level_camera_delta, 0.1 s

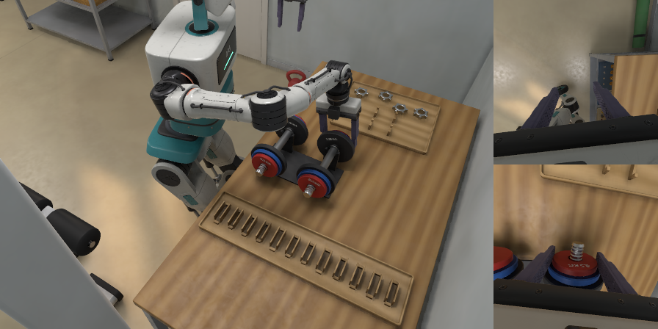R 294 908 877, 18 98 -11, 84 -21 -50, 88. L 167 830 1475, 0 100 0, 91 0 -41, 75. Base. Camera 988, -1 76 65, 100 1 0

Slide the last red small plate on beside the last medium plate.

R499500499500500500513 L499500500 B500500500
